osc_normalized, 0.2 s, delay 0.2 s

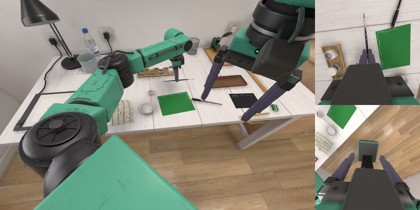R 329 36 338, 0 0 -100, 0 -100 0, 80. L 600 303 73, 12 -13 -98, -72 -70 1, 4. Camera 111 48 553, 46 38 -80, 63 -78 0

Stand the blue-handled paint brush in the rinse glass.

[0.000, 0.000, 0.000, 0.000, 0.000, 0.000, -1.00, -0.063, 0.202, 0.066, 0.120, 0.033, -0.102, 1.00]
